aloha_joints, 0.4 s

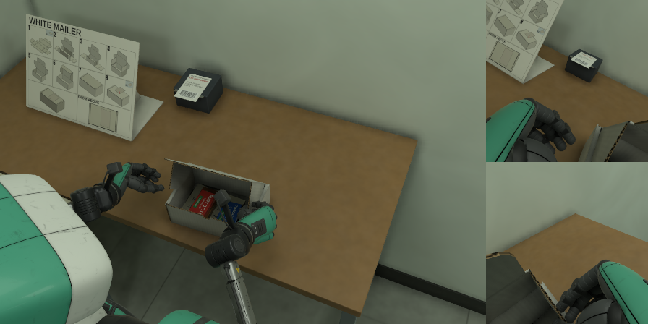R joints 8 22 -32 122 -15 -70 110, 503 -89 123, 57 53 -63, 64 -76 -6, 5, tips 17 35 124, 21 58 127, 4 53 124, -12 56 121, -28 51 109. L joints 16 56 -39 128 2 -59 128, 489 162 129, 52 -58 -63, -71 -70 5, 25, tips 16 -27 124, 21 -67 125, 4 -66 125, -12 -67 121, -27 -69 109. Torso joints 337. Base. Camera -105 -395 1094, 58 30 -76, 40 -92 -6
[0.275, 0.973, -0.681, 2.228, 0.042, -1.036, 2.231, 0.26, 0.016, -0.027, 0.124, 0.021, -0.067, 0.125, 0.004, -0.066, 0.125, -0.012, -0.067, 0.121, -0.027, -0.069, 0.109, 0.145, 0.383, -0.550, 2.121, -0.260, -1.214, 1.913, 0.05, 0.017, 0.035, 0.124, 0.021, 0.058, 0.127, 0.004, 0.053, 0.124, -0.012, 0.056, 0.121, -0.028, 0.051, 0.109, 0.337, 0.000, 0.000, 0.000]

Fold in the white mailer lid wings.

[0.613, 1.085, -0.809, 1.951, 0.716, -0.639, 1.570, 0.26, 0.015, -0.027, 0.124, 0.021, -0.067, 0.125, 0.004, -0.065, 0.125, -0.012, -0.066, 0.122, -0.027, -0.069, 0.109, 0.148, 0.383, -0.550, 2.118, -0.256, -1.213, 1.911, 0.00, 0.016, 0.040, 0.123, 0.021, 0.051, 0.125, 0.004, 0.053, 0.124, -0.012, 0.056, 0.121, -0.028, 0.051, 0.109, 0.337, 0.000, 0.000, 0.000]
